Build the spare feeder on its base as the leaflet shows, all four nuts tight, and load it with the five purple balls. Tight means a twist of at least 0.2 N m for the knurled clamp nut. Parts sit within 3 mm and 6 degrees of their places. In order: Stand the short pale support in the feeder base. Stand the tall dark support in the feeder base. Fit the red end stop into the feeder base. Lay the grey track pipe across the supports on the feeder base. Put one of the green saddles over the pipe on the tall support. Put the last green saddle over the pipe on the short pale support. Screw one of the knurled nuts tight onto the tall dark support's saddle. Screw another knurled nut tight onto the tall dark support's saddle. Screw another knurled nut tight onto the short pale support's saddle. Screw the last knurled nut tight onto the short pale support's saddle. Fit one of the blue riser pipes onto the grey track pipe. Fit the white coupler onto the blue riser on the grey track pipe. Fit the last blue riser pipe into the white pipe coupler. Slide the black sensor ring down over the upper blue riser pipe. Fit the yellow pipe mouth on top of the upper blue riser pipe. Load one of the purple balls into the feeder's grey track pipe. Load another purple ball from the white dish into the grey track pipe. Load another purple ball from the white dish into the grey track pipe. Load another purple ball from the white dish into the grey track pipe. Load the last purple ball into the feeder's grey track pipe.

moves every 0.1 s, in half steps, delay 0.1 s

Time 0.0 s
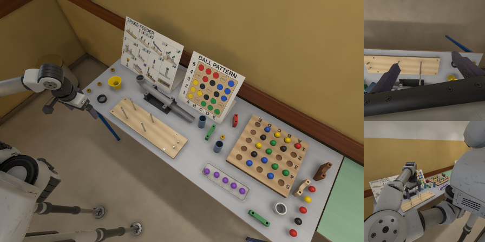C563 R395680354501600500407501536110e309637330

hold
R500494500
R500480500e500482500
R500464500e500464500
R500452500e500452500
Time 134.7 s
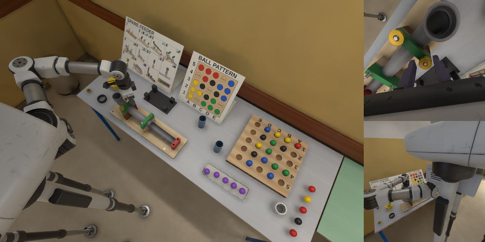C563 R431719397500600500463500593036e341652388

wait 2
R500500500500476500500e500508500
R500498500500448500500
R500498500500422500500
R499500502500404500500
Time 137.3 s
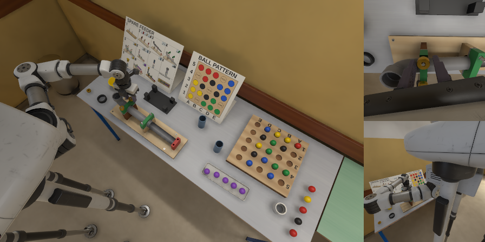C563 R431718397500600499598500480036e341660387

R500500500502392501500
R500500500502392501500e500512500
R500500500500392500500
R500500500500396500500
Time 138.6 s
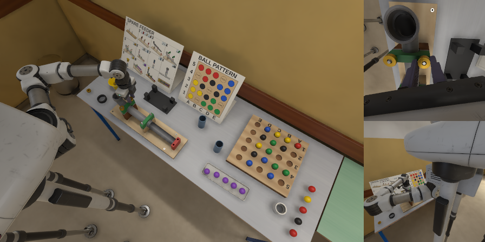C563 R431718397500600500536500593025e341663387

R500500500500554500500e496500499
R500500500500582500500
R500500500500602500500
R500500500500612500500
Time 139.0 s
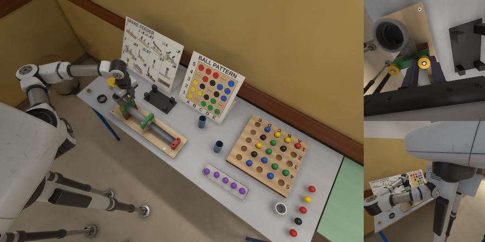C563 R431718397500600500579500561025e341662387

R500500500500614500500e500496500
R502502501500616500500
R502502501500616500500
R502502501500614500500
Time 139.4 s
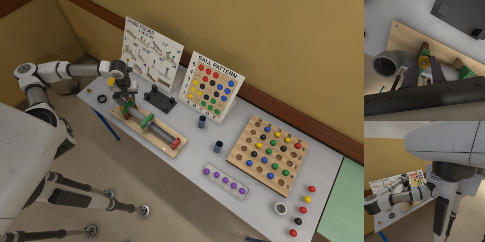C563 R430718397500600500599500483025e341660387

R504502501500614500500e499492502
R504502501500616500500
R504502501500616500500
R504502501500614500500e502498501
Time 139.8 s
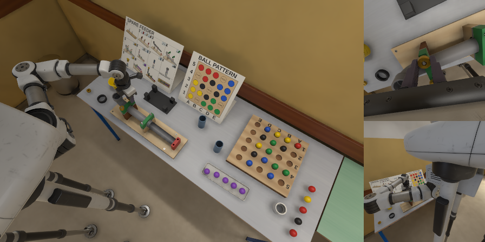C563 R430719397500600500554500416025e341657387

R506502500498614499500
R506502500498616499500
R504502498498616499500
R504502498498616499500e502494501
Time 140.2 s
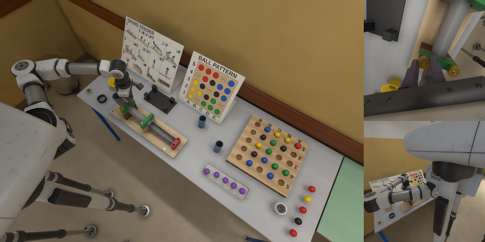C563 R430719397500600500474500403025e341656387

R505502497498616499500
R505502497498614499500
R504502495498614499500e500498500
R504502495498616499500
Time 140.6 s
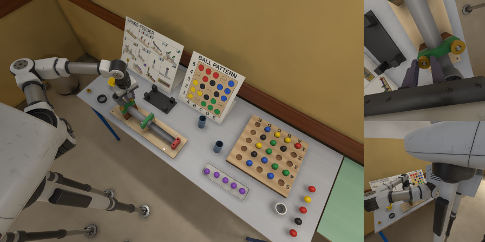C563 R430719397500600500411500453025e341654387

R504502495498616499500
R504502495498616499500e502500501
R503502497499614502500
R503502497499614502500
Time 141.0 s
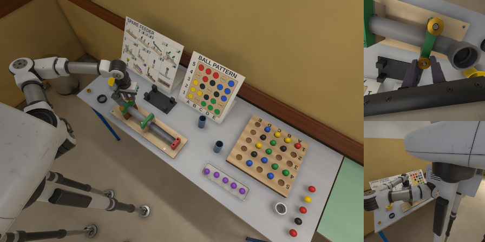C563 R430719397500600501403500525025e341654387

R501502496497612500500e502502501
R501502496497594500500
R501500496500572500500
R501500496500550500500
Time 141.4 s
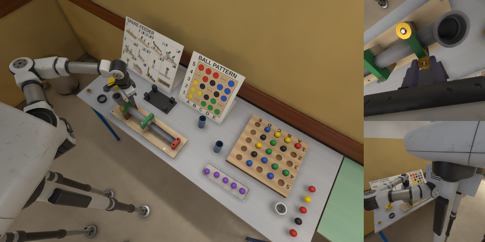C563 R431719397500600500448500586025e341653387

R501500496500532500512
R501500496499516502500
R501500496499508502500
R501500498
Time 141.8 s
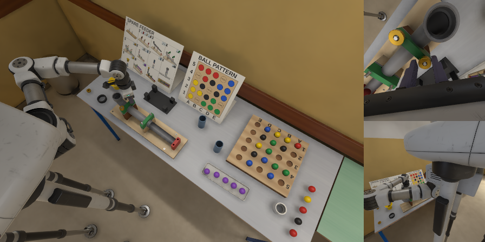C563 R431719397500600500463500593037e341652388

hold
hold
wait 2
R500500500500476500500
R500500500500448500500
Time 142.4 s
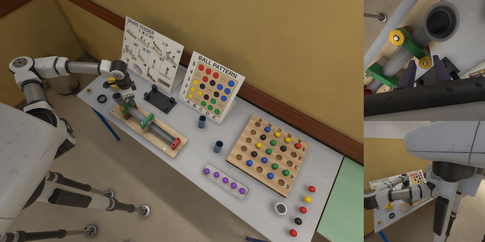C563 R431719397500600500462500592037e341652388

R500500500501422498500
R500500500501404498500
R500500500500394500500e497512500
R500500500500392500500
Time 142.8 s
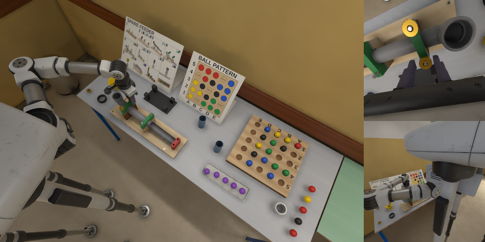C563 R431719397500600500416500555037e341653388

R500500500500392500500
R500500500500392500500
R500500500500392500500
R500500500500392500500
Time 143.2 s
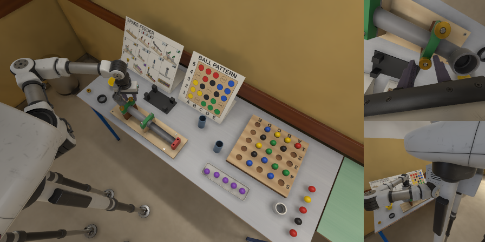C563 R431719397500600500402500480037e341654388

R500500500501392498500e497514497
R500500500501392498500
R500502500500392500500
R499502502500392500500
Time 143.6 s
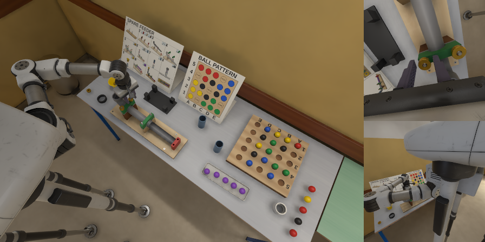C563 R431719397500600500445500417037e341656387

R500500500500392500500
R500500500500392500500
R500500500500392500500
R500500500501392498500
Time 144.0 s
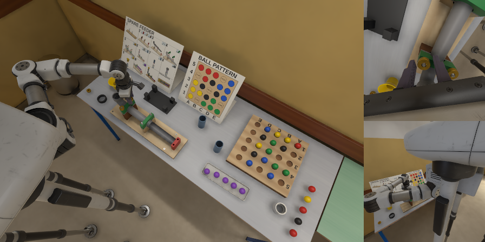C563 R431719397500600500510500401037e341657387

R500500500501392498500
R500500500500392500500
R500500500500392500500e500510500
R500500500500392500500
